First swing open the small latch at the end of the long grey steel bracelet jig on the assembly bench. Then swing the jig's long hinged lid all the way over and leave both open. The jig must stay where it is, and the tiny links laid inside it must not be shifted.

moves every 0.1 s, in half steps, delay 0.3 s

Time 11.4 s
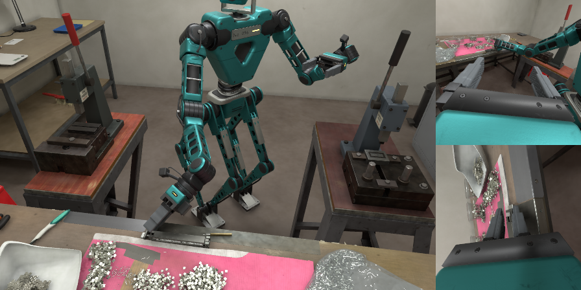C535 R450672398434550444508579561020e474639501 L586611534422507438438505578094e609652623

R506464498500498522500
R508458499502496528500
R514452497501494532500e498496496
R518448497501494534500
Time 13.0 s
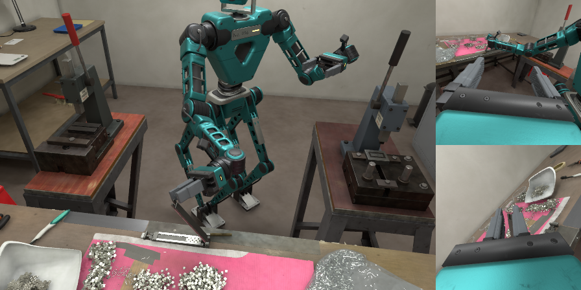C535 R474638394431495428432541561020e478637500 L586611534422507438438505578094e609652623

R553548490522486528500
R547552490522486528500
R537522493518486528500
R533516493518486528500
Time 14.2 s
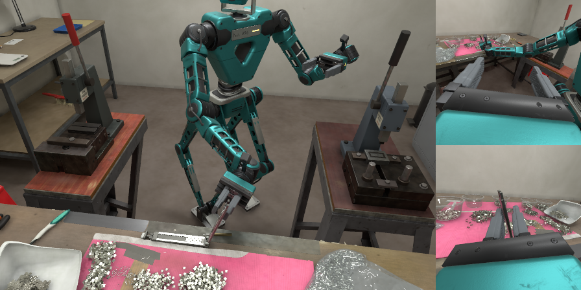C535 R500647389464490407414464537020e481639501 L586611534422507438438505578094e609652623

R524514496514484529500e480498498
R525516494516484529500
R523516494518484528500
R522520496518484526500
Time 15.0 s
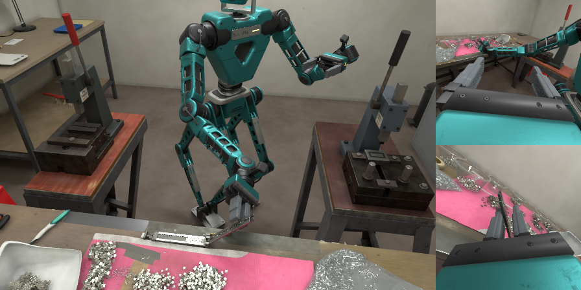C535 R512655387490504401434425503020e475639501 L586611534422507438438505578094e609652623

R518526495522486524500
R514524497524488524500
R512526497526490524500
R510528497526492524500
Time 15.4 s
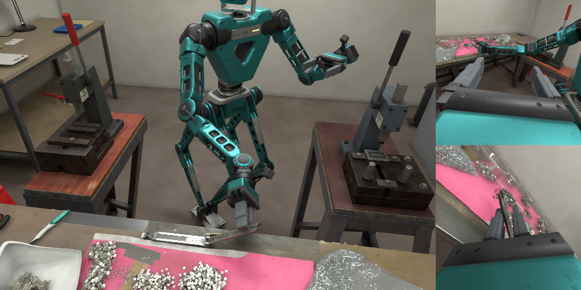C535 R516660386499520402450415483020e475637500 L586611534422507438438505578094e609652623

R510526497524492522500
R508524499522494520500e532490497
R506522498520496520500e544496504
R504522500521496518500e544490502
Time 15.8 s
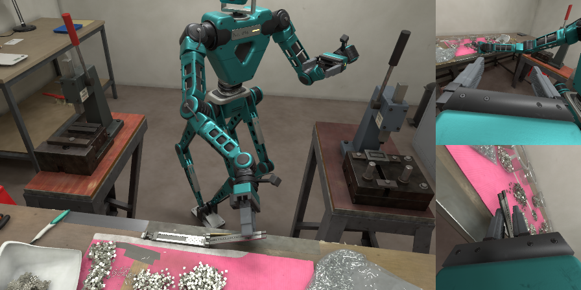C535 R518666385500539408467413463020e478633497 L586611534422507438438505578094e609652623

R502518500517496515500e536484497
R502518500515498513500e535476493
R502514498513498511500e531474492
R502508500509498507500e525478494
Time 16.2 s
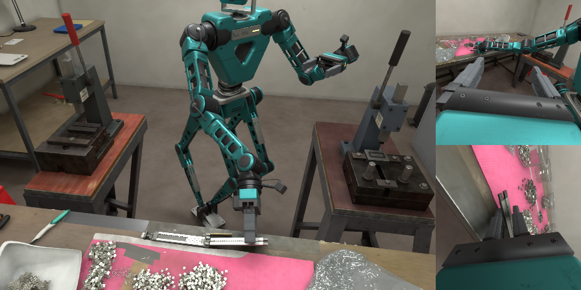C535 R519671385497552415480416450020e487631497 L586611534422507438438505578094e609652623

R504504504504500504500e514490499
R505502506502500504500e508502503
R505500506502500504500
R507500507500500504500
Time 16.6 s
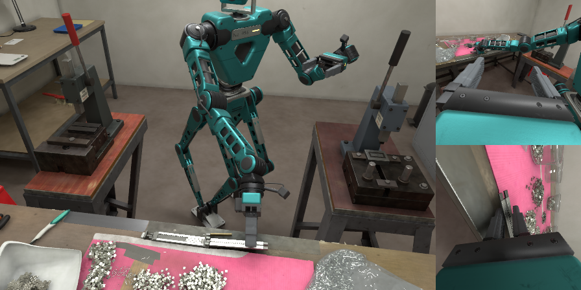C535 R520673385494558419486419443020e493626495 L586611534422507438438505578094e609652623

R507500509500500504500
R507502509500500504500
R505502508e509510507
R503502508502500502500e509510509
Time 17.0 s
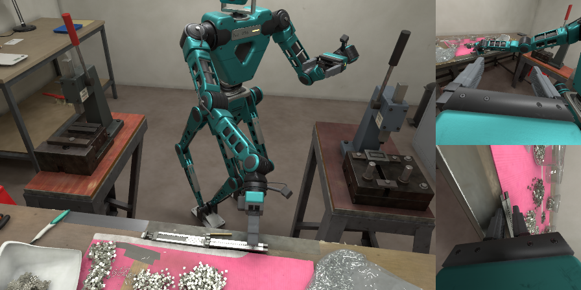C535 R521674387492558419489419443020e493628496 L586611534422507438438505578094e609652623

R501500508e503512508
R501500508e500516506
hold
hold
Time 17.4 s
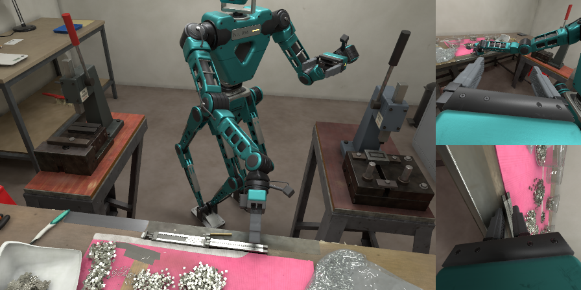C535 R522674389491558419490419443020e495630498 L586611534422507438438505578094e609652623

hold
R501494508
R505486518500500500540e494530522
R505474535500500500540e499546536
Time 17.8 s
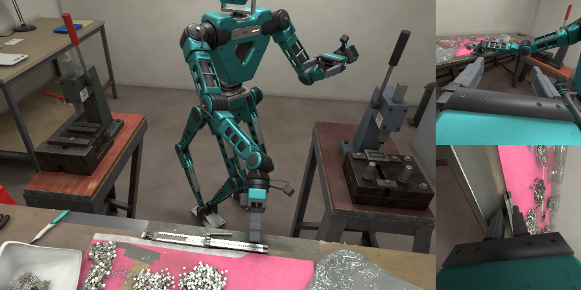C535 R522674389491558419490419442020e494631499 L586611534422507438438505578094e609652623

R506462547500500500540e506552547
R506452553500500500540e518546550
R506448551500502502540e526534548
R504450545500502502540e521524536
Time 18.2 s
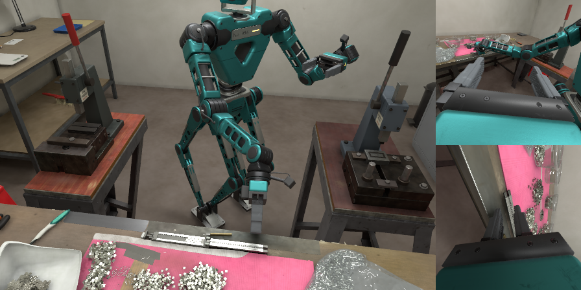C535 R523668396492558419490419442034e494641506 L586611534422507438438505578094e609652623

R503454538500502500540e512516525
R504464528500500500533
R505476516
R504488506
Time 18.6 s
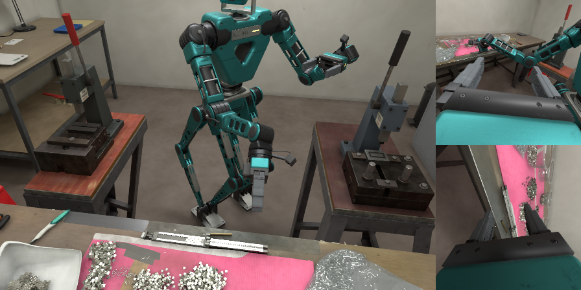C535 R524657407491558419490419443070e498647514 L586611534422507438438505578094e609652623

hold
hold
R500500500
hold
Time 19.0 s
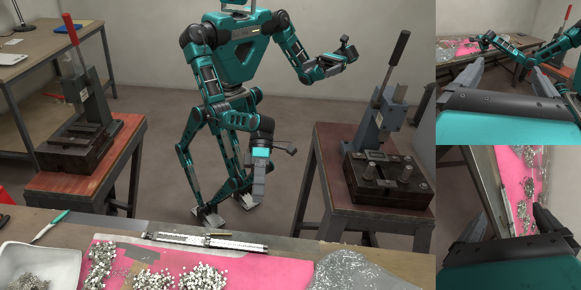C535 R525654409491558419490419443094e499647515 L586611534422507438438505578094e609652623

hold
hold
hold
hold
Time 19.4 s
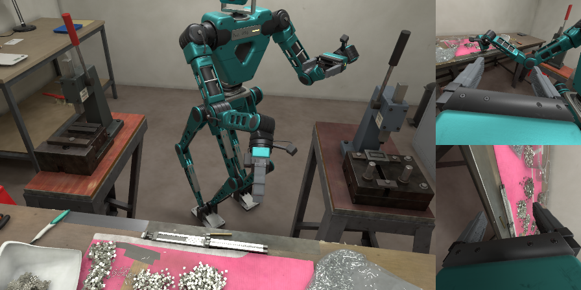C535 R525654409491558419490419443094e499647515 L586611534422507438438505578094e609652623

hold
hold
hold
hold
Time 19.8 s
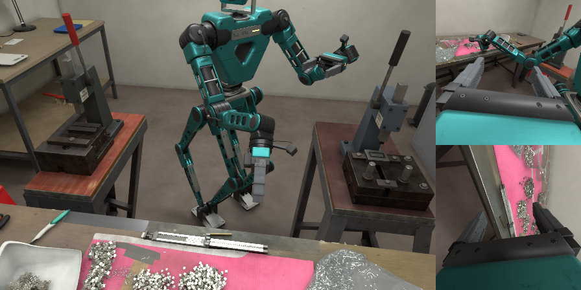C535 R525654409491558419490419443094e499647515 L586611534422507438438505578094e609652623

done
